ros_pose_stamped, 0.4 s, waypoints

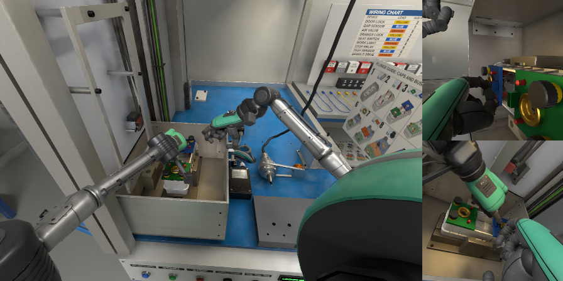R 472 -370 1037, 3 9 -100, 85 52 7, 28, tips 16 17 107, 16 76 108, 6 44 74, -10 40 66, -22 39 60. L 601 -241 983, 66 19 -73, -31 95 -3, 0, tips 33 -78 95, 25 -111 121, 5 -40 64, -10 -37 59, -22 -38 54. Base. Head -36 36. Camera 81 -50 1436, 65 -47 -60, -58 -81 2
right_pose: {position: {x: 0.4722, y: -0.3704, z: 1.0367}, orientation: {x: -0.486, y: -0.873, z: -0.044, w: 0.010}}
right_gripper: {position: 0.0278}
right_thumb: {thumb_x: 0.0159, thumb_y: 0.0171, thumb_z: 0.1065}
right_index: {index_x: 0.0161, index_y: 0.0762, index_z: 0.1078}
right_middle: {middle_x: 0.0064, middle_y: 0.0435, middle_z: 0.0742}
right_ring: {ring_x: -0.0098, ring_y: 0.0400, ring_z: 0.0662}
right_little: {little_x: -0.0216, little_y: 0.0390, little_z: 0.0600}
left_pose: {position: {x: 0.6007, y: -0.2414, z: 0.9830}, orientation: {x: -0.149, y: 0.918, z: 0.045, w: 0.366}}
left_gripper: {position: 0.0000}
left_thumb: {thumb_x: 0.0326, thumb_y: -0.0776, thumb_z: 0.0946}
left_index: {index_x: 0.0253, index_y: -0.1113, index_z: 0.1208}
left_middle: {middle_x: 0.0054, middle_y: -0.0403, middle_z: 0.0643}
left_ring: {ring_x: -0.0097, ring_y: -0.0374, ring_z: 0.0589}
left_little: {little_x: -0.0222, little_y: -0.0378, little_z: 0.0540}
base: {forward: 0.0000, left: 0.0000, turn_left: 0.000}
head: {pan: -0.621, tilt: 0.620}

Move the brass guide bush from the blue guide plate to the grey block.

right_pose: {position: {x: 0.5664, y: -0.3666, z: 1.0179}, orientation: {x: -0.382, y: -0.921, z: 0.015, w: -0.076}}
right_gripper: {position: 0.0280}
right_thumb: {thumb_x: 0.0158, thumb_y: 0.0168, thumb_z: 0.1064}
right_index: {index_x: 0.0159, index_y: 0.0763, index_z: 0.1078}
right_middle: {middle_x: 0.0064, middle_y: 0.0433, middle_z: 0.0748}
right_ring: {ring_x: -0.0106, ring_y: 0.0400, ring_z: 0.0662}
right_little: {little_x: -0.0213, little_y: 0.0390, little_z: 0.0604}
left_pose: {position: {x: 0.6007, y: -0.2384, z: 0.9762}, orientation: {x: -0.145, y: 0.919, z: 0.061, w: 0.363}}
left_thumb: {thumb_x: 0.0328, thumb_y: -0.0779, thumb_z: 0.0950}
left_index: {index_x: 0.0360, index_y: -0.1032, index_z: 0.1228}
left_middle: {middle_x: 0.0054, middle_y: -0.0403, middle_z: 0.0642}
left_ring: {ring_x: -0.0095, ring_y: -0.0376, ring_z: 0.0596}
left_little: {little_x: -0.0221, little_y: -0.0378, little_z: 0.0540}
base: {forward: 0.0000, left: 0.0001, turn_left: 0.000}
